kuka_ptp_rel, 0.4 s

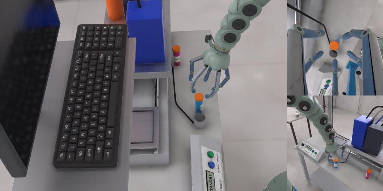R joints 65 14 13 28 -35 5 -151, 222 -464 140, 21 -21 -96, -12 96 -24, 78, tips 0 -53 192, 40 -13 192, 24 33 192, -24 33 192, -39 -13 192. Torso joints 231. Camera 1037 238 1381, -39 -51 -76, -72 68 -9

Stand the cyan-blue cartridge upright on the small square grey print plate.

PTP_REL {A1 0.17, A2 0.40, A3 -0.12, A4 -0.02, A5 -0.17, A6 -0.39, A7 0.08}
GRIP(54.7)
SET_thumb({thumb_x 0.0, thumb_y 11.0, thumb_z -1.0})
SET_index({index_x -8.8, index_y 3.2, index_z -1.9})
SET_middle({middle_x -5.0, middle_y -7.3, middle_z -1.9})
SET_ring({ring_x 6.0, ring_y -7.3, ring_z -1.9})
SET_little({little_x 7.7, little_y 2.2, little_z -1.9})
